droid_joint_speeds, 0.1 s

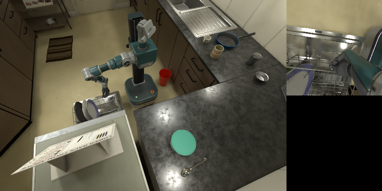R joints 3 84 -115 104 -53 -52 -7, 26 -492 338, 72 -47 -50, -42 27 -86, 0, tips 14 52 121, 24 46 124, 3 52 126, -13 51 122, -24 54 109. Torso joints 365. Base. Camera 887 -339 1729, -44 19 -88, 37 93 1

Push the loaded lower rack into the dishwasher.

[0.18, 0.12, 0.18, 0.10, 0.24, 0.28, -0.28, 1.00, 0.003, 0.026, -0.021, 0.000, 0.000, 0.000, 0.003, -0.014, -0.009, 0.000, 0.000, 0.000, 0.000, 0.000, 0.000, 0.000, 0.000, 0.000, 0.00]
